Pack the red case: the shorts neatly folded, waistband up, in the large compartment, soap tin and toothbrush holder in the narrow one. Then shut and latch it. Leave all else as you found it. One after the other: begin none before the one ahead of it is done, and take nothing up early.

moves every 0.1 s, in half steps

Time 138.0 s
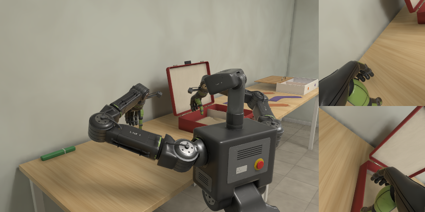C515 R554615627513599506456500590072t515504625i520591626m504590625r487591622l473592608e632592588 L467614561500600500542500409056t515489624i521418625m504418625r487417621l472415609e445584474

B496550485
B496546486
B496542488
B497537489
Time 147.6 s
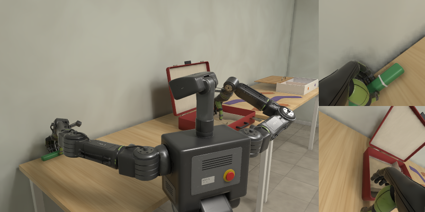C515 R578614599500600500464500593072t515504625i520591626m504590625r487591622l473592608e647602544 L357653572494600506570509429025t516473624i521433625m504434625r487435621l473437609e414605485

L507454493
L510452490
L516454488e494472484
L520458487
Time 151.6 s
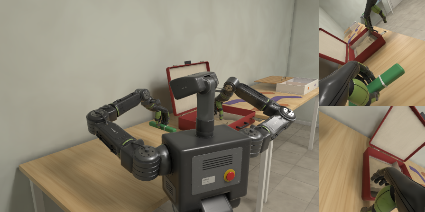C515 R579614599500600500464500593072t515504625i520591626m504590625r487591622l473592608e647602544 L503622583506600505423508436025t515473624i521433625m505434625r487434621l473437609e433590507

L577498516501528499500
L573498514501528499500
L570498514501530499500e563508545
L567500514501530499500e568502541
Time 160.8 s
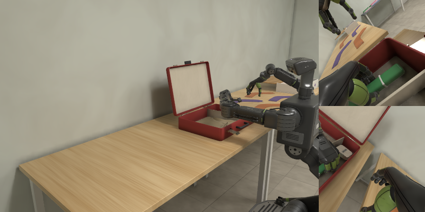C515 R678614730500600500428500570072t515504625i520591626m504590625r487591622l473592608e762602708 L636652705506600506426508433025t515474624i520434625m504434625r487435621l473437609e600610615

hold
L499500499
L499502499
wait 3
Lt500489497i500505499m500503499r500501500
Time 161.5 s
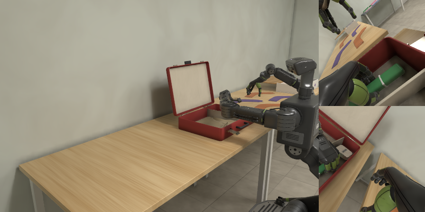C515 R678614730500600500428500570072t515504625i520591626m504590625r487591622l473592608e762602708 L636653705506600506426508433025t515474624i520434625m504434625r487435621l473437609e600611615

Lt501500500i500501500m500501500r500501500
Lt500502500i500498500m500498500r500498500l500498500
Lt500504500i500496500m500496500r500496500l500495500
Lt500508500i500491500m500491500r500494500l500489500
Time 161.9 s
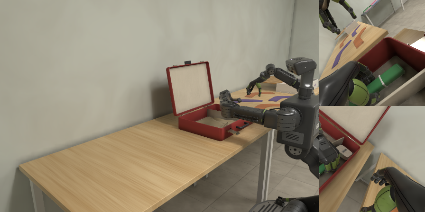C515 R678614730500600500428500570072t515504625i520591626m504590625r487591622l473592608e762602708 L636653705506600506426508433030t516476625i521431625m504432625r487433621l472434609e601611615

Lt499507500i500492500r500492500l500489500
Lt500504500i500496500l500491500
Lm500499500r500496500
Lt500499500
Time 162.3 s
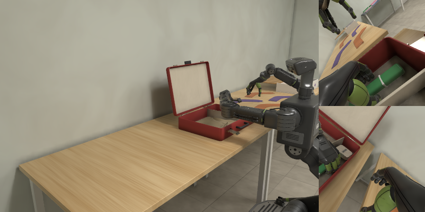C515 R678614730500600500428500570072t515504625i520591626m504590625r487591622l473592608e762602708 L636653705506600506426508433043t515482625i521424625m504425625r487424621l472422609e600611615

hold
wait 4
L500486497
L500468497
L500454497
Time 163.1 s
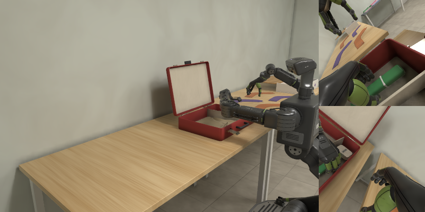C515 R678614730500600500428500570072t515504625i520591626m504590625r487591622l473592608e762602708 L636650705506600506426508433042t515482625i521424625m504425625r487424621l472422609e601609615

L502452496e503470500
L502452496
L500452497
L500452497
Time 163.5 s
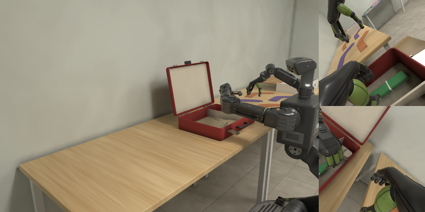C515 R678614730500600500428500570072t515504625i520591626m504590625r487591622l473592608e762602708 L636641705506600506426509433042t515482625i521424625m504425625r487424621l472422609e601603615

L500452497
L500450494
L499446490
L492446483
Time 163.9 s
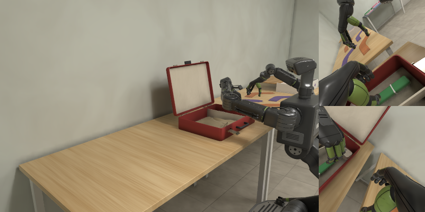C515 R678614730500600500428500570072t515504625i520591626m504590625r487591622l473592608e762602708 L636629704506600506426509433042t515482625i521424625m504425625r487424621l472422609e602598615

L487450474e491468484
L487462474
hold
L499494496
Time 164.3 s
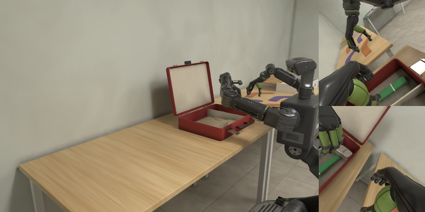C515 R678614730500600500428500570072t515504625i520591626m504590625r487591622l473592608e762602708 L634621700506600506426509433042t515482625i521424625m504425625r487424621l472422609e600593612

hold
hold
R500496497 L500496497
R500488497e500492500 L500490497e501492501
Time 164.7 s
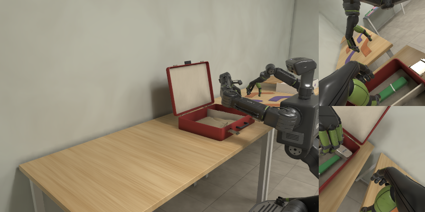C515 R678614730500600500428500570072t515504625i520591626m504590625r487591622l473592608e762602708 L634621700507600506426509433042t515482625i521424625m504425625r487424621l472422609e600593612

R500476497e501480499 L500478497e501482501
R500468497e501470499 L500468497e500470500
R500460497e501462499 L500460497e501462501
R500452497e500456500 L500452497e501456501
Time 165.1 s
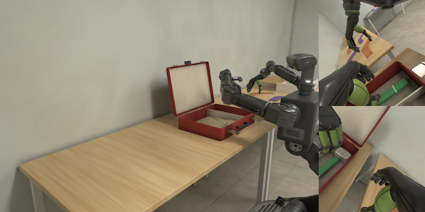C515 R678608730500600500428500570072t515504625i520591626m504590625r487591622l473592608e762595708 L634616700507600506426509433042t515482625i521424625m504425625r487424621l472422609e600587612

R500444497e497454500 L502446496e504454502
R500450497e497458500 L502450496e504456502
R500460497e500464500 L500460497e501464501
R500458497e500462500 L500458497e501462501
